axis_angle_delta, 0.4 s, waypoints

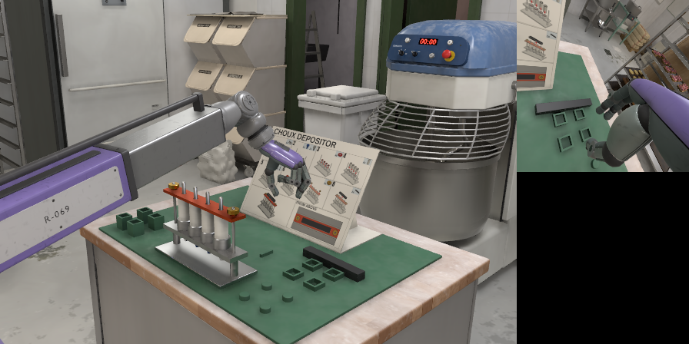R 835 56 1126, 1 0 -100, 64 -76 0, 40, tips 15 19 122, 24 74 123, 6 74 123, -9 32 78, -18 32 70. Base. Camera -36 -784 1550, 65 70 -30, 74 -68 0

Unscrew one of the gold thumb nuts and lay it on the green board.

position: -6.0 3.5 -0.1; rotation: 0.00 0.01 -1.00 26.2; gripper: 3.8; thumb: 0.0 0.2 0.0; index: 0.0 0.0 0.0; middle: 0.0 0.1 0.0; ring: 0.0 0.0 -0.1; little: 0.0 0.0 0.1
base: 0.0 0.0 0.0
